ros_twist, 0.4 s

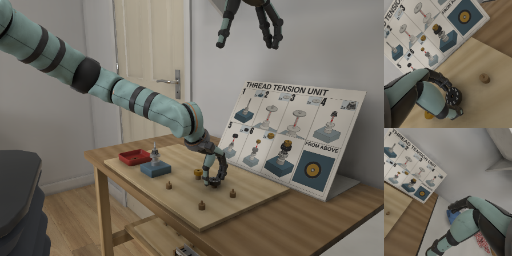R 510 37 382, 0 0 -100, 100 0 0, 81, tips 13 -10 103, 18 89 104, 3 89 105. L 550 255 37, 0 0 -100, -89 -46 1, 44, tips 13 -11 105, 20 -68 106, 5 -68 105. Base. Camera 234 -437 367, 33 91 -24, 94 -35 -1

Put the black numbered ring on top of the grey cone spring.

right_twist: {linear: {x: 0.000, y: 0.000, z: 0.000}, angular: {x: 0.00, y: 0.00, z: 0.00}}
right_gripper: {position: 0.081}
right_thumb: {thumb_x: 0.000, thumb_y: 0.000, thumb_z: 0.000}
right_index: {index_x: 0.000, index_y: 0.000, index_z: 0.000}
right_middle: {middle_x: 0.000, middle_y: 0.000, middle_z: 0.000}
left_twist: {linear: {x: 0.000, y: 0.000, z: 0.000}, angular: {x: 0.00, y: 0.00, z: 0.00}}
left_gripper: {position: 0.031}
left_thumb: {thumb_x: 0.000, thumb_y: -0.017, thumb_z: 0.000}
left_index: {index_x: 0.001, index_y: 0.019, index_z: 0.000}
left_middle: {middle_x: 0.000, middle_y: 0.018, middle_z: 0.000}
cmd_vel: {linear: {x: 0.000, y: 0.000}, angular: {z: 0.000}}
